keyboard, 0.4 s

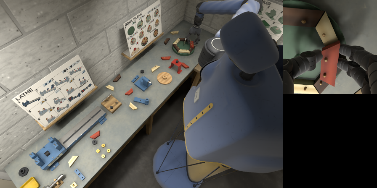R 504 1185 1368, 1 100 -1, 100 -1 -9, 25, tips 0 -24 176, 15 24 177, -15 23 177. Base. Camera 2106, 0 84 54, 100 0 0

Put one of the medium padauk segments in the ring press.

> f4 x15
